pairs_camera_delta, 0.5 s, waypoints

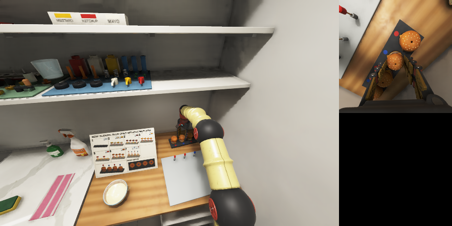R 114 205 1008, -1 82 57, -78 -37 51, 55. Base. Camera 807, 0 -82 -57

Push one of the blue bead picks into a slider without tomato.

position x=+0 y=+0 z=+1 rotation rx=-0.1 ry=+0.0 rz=+0.0 grip=+11 | base forward=+0 left=+0 turn_left=+0.0
